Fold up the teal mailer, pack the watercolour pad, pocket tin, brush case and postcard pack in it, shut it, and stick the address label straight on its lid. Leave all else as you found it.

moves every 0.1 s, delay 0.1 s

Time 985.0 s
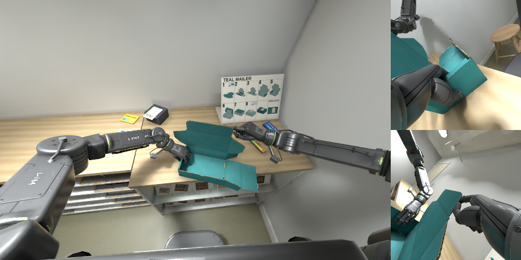C548 R545606339433567532440426529000t528565579i524591602m504533554r491532549l482531546e626558269 L487652333510600498403510521004t513465603i517450604m504449604r489448601l477447592e415576296 E497548

hold
hold
Lt502477488m500506497l500502500
R503499500
R510499501i500501500 L499503499500499499500
R520499503 L498503499
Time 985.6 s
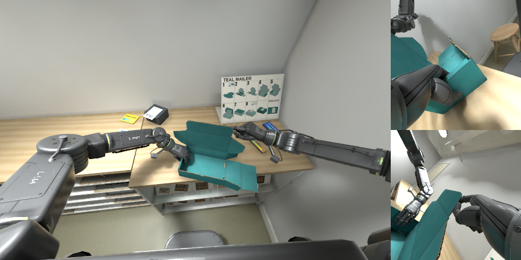C548 R547606340433567532439426529000t528565579i525592602m504533554r491532549l482531546e627558268 L487652333509600498403509521004t513466603i517450604m503449604r489448601l477448592e415575296 E497548

R530499505 L498503499499499498500
R538501506500500499500 L498503499499500498500l500503499
R543505506498500496500 L498503499499500497500
R547511505496500492500 L498502499499500497500
R549516502494501488500e503492494 L498502499499500497500
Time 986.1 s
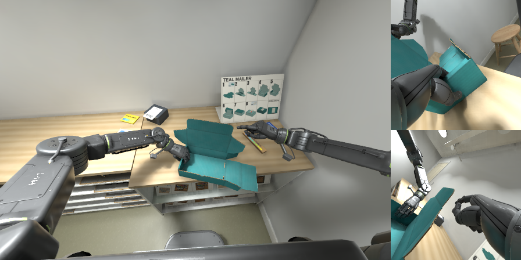C548 R564609342437571531436430531000t528565579i525592602m504533554r491532549l482531546e628556265 L487652333513599497403513521004t512466603i517450604m503449604r489448601l476448592e415577295 E497548

R548520501492501485500 L498502500499499497500
R545524502492501483500 L498502500500499497500
R535531504491500482500 L498502499500499497500
R522539507491498481500 L498501499500500497500
R511546509491497480500 L498501500499500497500
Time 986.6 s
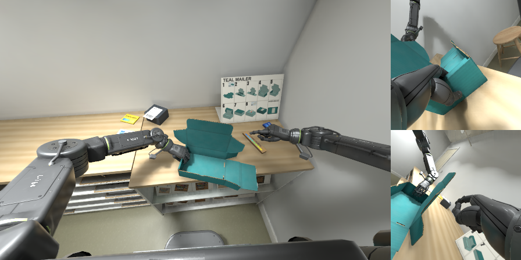C548 R579622344455587521422450537000t528565579i525592602m504533554r491532549l482531546e627555266 L486653333516599496404517521004t512466603i517450604m503449604r489448601l476448592e414578294 E497548

R506549511492496480500 L498501500499500496500
R503550511492496481500e482513533 L499500499t502478489l501503500
R500549511492497482500 L499500499500499496500
R492545510493498484500 L499500499499499496500
R483539509495499487500
